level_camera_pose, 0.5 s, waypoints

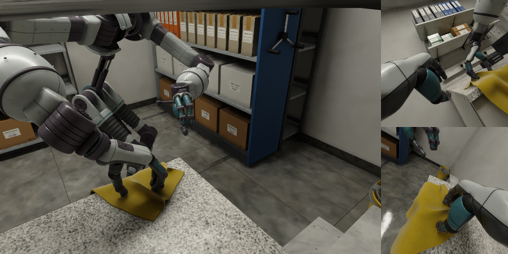R -154 457 500, 1 100 2, 95 -1 33, 60, tips 23 18 153, 30 98 155, 6 98 154. L -30 402 737, 15 53 -83, -9 85 52, 40, tips 21 -28 153, 30 -88 155, 6 -88 154. Camera 1339, -2 48 87, 100 3 0
R462614375501600502595499533060t500500500i500500500m500500500 L492601434515553417491585552040t500500500i500500500m500500500

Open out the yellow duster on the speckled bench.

R461615363501600500600499506060t498498500i500499500 L492601434515553417491585553040i500501500
